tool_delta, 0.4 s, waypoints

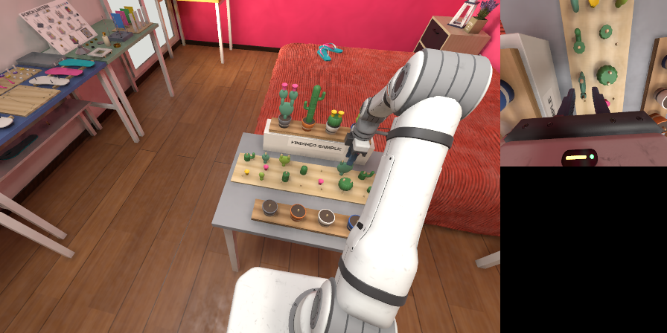R 388 639 570, 0 100 -1, -21 -1 -98, 32. Base. Camera 752, 0 77 64, 100 0 0

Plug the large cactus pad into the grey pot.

R500498537501500500500 B500500500
